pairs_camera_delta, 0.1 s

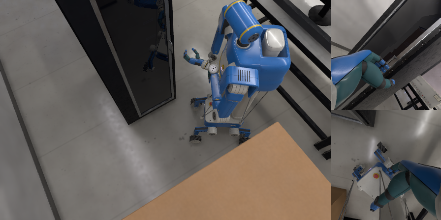R 399 -251 2151, 5 100 1, 7 -1 100, 96, tips 15 -12 123, 21 106 124, 4 106 125. L 172 -421 1740, -31 -86 39, 95 -31 7, 35, tips 15 -22 124, 21 -72 125, 4 -72 125. Base. Camera 2457, -6 -39 -92

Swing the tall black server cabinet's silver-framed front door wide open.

R: position x=+0 y=+0 z=+0 rotation rx=-0.1 ry=-0.1 rz=+0.0 | L: position x=+1 y=-1 z=+0 rotation rx=-0.1 ry=-0.1 rz=+0.0 grip=+1 thumb thumb_x=+0 thumb_y=+0 thumb_z=+0 index index_x=+0 index_y=+0 index_z=+0 middle middle_x=+0 middle_y=+0 middle_z=+0 | base forward=+37 left=+30 turn_left=+0.3
